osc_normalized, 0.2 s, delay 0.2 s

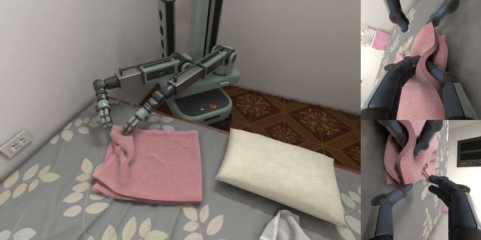R 364 -702 73, 91 -2 -42, 42 -11 90, 31, tips 0 -25 146, 12 23 146, -12 23 147. L 402 -626 49, 30 -86 -42, -57 19 -80, 0, tips 0 10 147, 12 -6 147, -12 -6 148. Camera 1068 -612 775, -63 28 -73, 39 92 1

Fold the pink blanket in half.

[-0.068, -0.047, 0.017, -0.007, -0.042, 0.001, 0.41, 0.000, 0.000, 0.000, 0.000, 0.006, 0.000, 0.000, 0.000, 0.000, 0.000, 0.000, 0.000, 0.000, 0.000, 0.000, 1.00, 0.000, 0.000, 0.000, 0.000, 0.000, 0.000, 0.000, 0.000, 0.000]
